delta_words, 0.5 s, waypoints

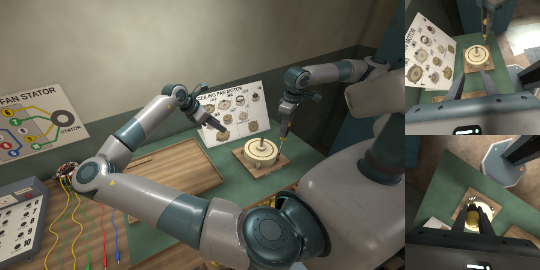R 327 580 688, 0 100 -1, -66 0 -75, 29. L 33 498 659, 59 76 28, 43 0 -90, 46. Base. Camera 775, -5 63 77, 100 8 0

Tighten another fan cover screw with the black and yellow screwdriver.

R down 5 cw 30 close 29 L right 0 B500500500
